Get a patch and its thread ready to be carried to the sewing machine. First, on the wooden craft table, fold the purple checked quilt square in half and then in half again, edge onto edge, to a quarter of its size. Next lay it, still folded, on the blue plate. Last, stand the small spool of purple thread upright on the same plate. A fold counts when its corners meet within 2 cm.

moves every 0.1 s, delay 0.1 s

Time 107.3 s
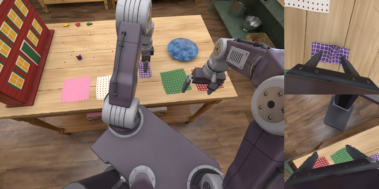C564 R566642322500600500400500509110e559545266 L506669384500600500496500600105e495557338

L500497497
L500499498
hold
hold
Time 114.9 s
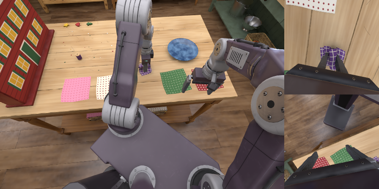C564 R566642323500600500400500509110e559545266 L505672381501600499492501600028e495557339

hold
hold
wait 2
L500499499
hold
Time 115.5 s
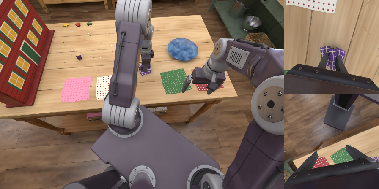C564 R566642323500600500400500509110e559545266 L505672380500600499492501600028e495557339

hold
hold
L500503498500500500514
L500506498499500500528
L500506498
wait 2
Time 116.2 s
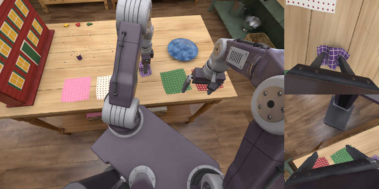C564 R566642323500600500400500509110e559545266 L505673381500600498492502600055e496558340

L500505497500500500515
hold
L500505498501500500512
hold
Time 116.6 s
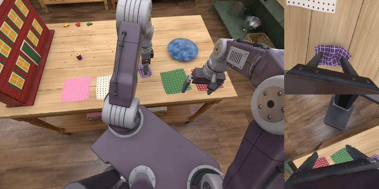C564 R566642323500600500400500509110e559545266 L505673381500600498493502600080e496558340

hold
L500505498
hold
hold
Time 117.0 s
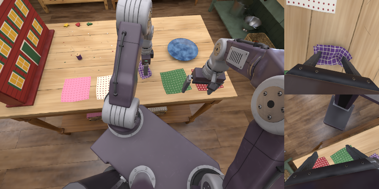C564 R566642323500600500400500509110e559545266 L505673381500600498493502600081e496558340

L500502498
L500498498501500500509
L500491499502500500500
L500483499503500500527
L500473498
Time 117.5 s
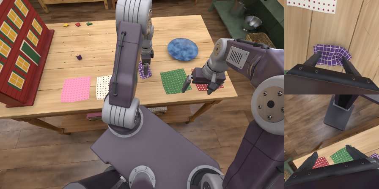C564 R566642322500600500400500509110e559545266 L505671380500600499493501600083e496557338

L500469498
L500479499
L500492499
hold
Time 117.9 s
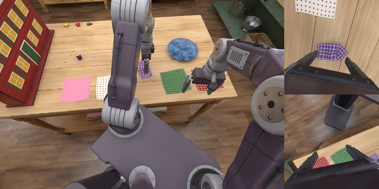C564 R566642323500600500400500509110e560545266 L505661380500600501493499600108e494551332

hold
L503501497500484500486
L506502495500469499472
L507503495500463499500
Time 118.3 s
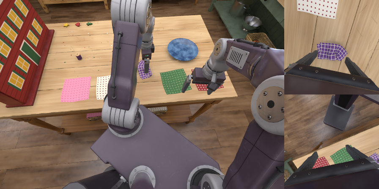C564 R566642322500600500400500509110e560545266 L506661379500600501477499597085e495551332

L506503495500462500487
L506503494500462500500
L506503494500462499487
L506503495500463499500
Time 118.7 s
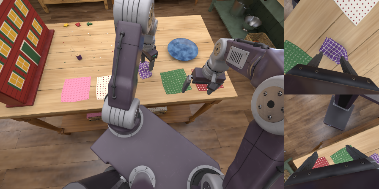C564 R566642323500600500400500509110e559545266 L508663378500600501434499575067e496551332

L507503495500463499500
L507503494500462499500
L506503494500462500500
L506503495500462500500
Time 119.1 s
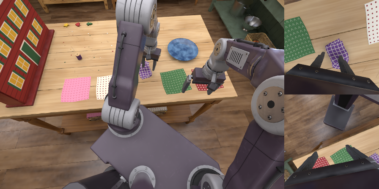C564 R566642323500600500400500509110e559545266 L511665376500600501404500529054e498551332

L506504495500465499500
L504509496500478499500
L501515498
L500515500
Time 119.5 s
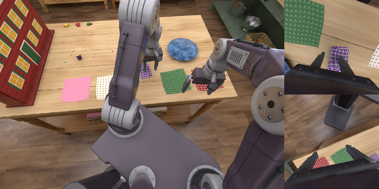C564 R566642323500600500400500509110e559545266 L513667375500600501402500482054e499553333

L500511500
L500507499
L500505498
hold
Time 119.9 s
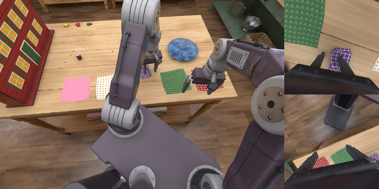C564 R566642323500600500400500509110e559545266 L513672375500600501402500481054e500555335

hold
L497503498500500499488
L494502497500500499476
L493502497
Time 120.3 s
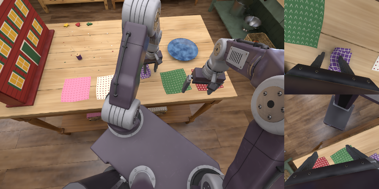C564 R566642323500600500400500509110e559545266 L513673375499600502402500482054e500555336

L493502497500500499481
L493502497499500499500
L493501497499500499491
L493500497
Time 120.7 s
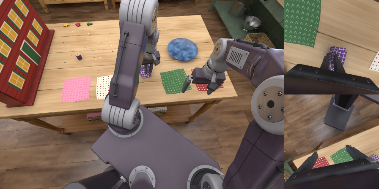C564 R566642323500600500400500509110e559545266 L510672375500600501402500481018e499555335

L493499497
L495498497
L496497498500500500495
hold
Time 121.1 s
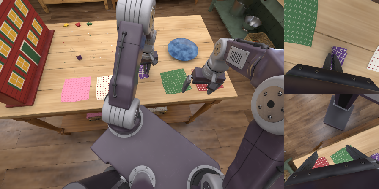C564 R566642323500600500400500509110e560545266 L508672374500600501402500481002e497554335

L499497499
L500497499
L500495499
L500489498500500500490
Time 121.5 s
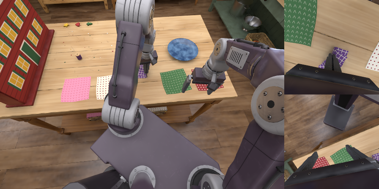C564 R566642323500600500400500509110e559545266 L507671374500600501402500481002e496553334

L500481498
L500474498
L500470498
L500470499
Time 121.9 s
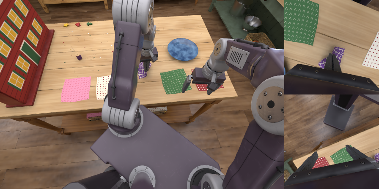C564 R566642322500600500400500509110e559545266 L507663373500600501402501481002e495548328

L501472499
L500483498
L500493498
hold
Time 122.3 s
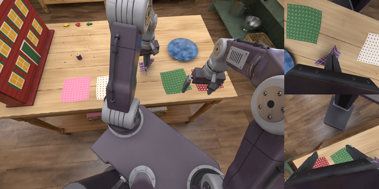C564 R566642323500600500400500509110e559545266 L507654373500600501402501481002e494545325

hold
hold
hold
hold
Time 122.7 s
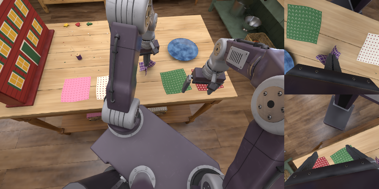C564 R566642323500600500400500509110e559545266 L507653373500600501402500481002e494545325

hold
hold
L500499499
R500500500500502500500
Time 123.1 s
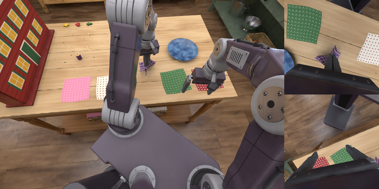C564 R566642323500600500400500509110e559545266 L507653373500600501402500481002e494545325

R499503507500513500500
R497506515500524500500
R497507519501530500500
R497507519501531500500
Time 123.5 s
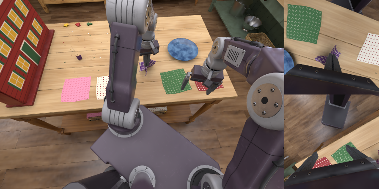C564 R565644327500600500405500532110e559549271 L507653373500600501402500481002e494545325

R497507519501531500500
R497507518501529500500
R498504510501518500500
R499501503
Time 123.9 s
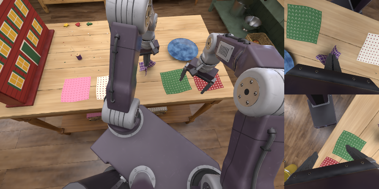C564 R564647335500600500428500569110e559554277 L507654373500600501402500481002e494545325

R500499499500501500500
hold
hold
hold
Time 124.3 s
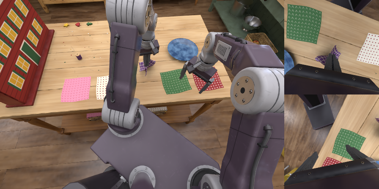C564 R564647336500600499430501571110e559555277 L507653373500600501402500481002e494545325

hold
hold
hold
hold
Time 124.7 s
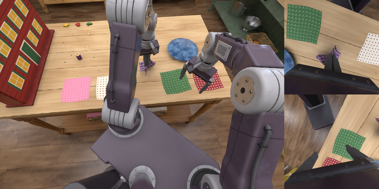C564 R564647336500600500429500571110e559555277 L507653373500600501402500481002e494545325

hold
hold
hold
hold
L491496511
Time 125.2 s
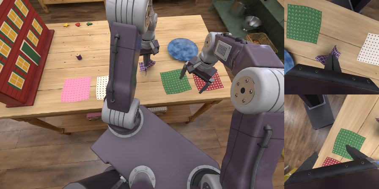C564 R564647336500600500429500571110e559555277 L507653373500600501402500481002e494545325

L481494524
L476494530
L476495530
L477496529
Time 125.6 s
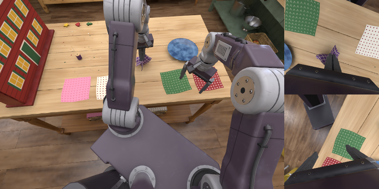C564 R564647336500600500429500571110e559555277 L499652383501600500402501481002e491548329

L477497528
L477499529
L477501529
L477502529
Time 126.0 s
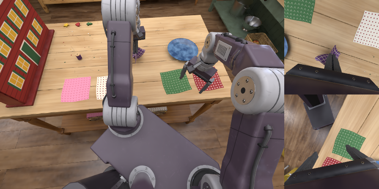C564 R564647336500600500429500571110e559554277 L490651396501600500402501481002e487555337

L478503527
L487507514
L497511500
L503511490
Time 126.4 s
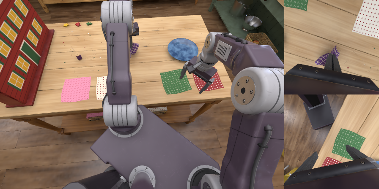C564 R564647335500600500429501571110e559554276 L483655404500600500402501481002e483563344

L505510486
L507510483
L508509482
L510507481
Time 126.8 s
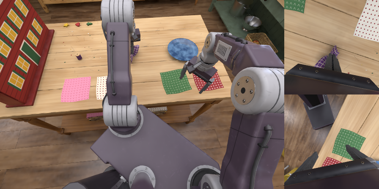C564 R564647335500600500429501571110e559554277 L485659399500600501402500481002e484561343

L510505481
L507503487
hold
hold
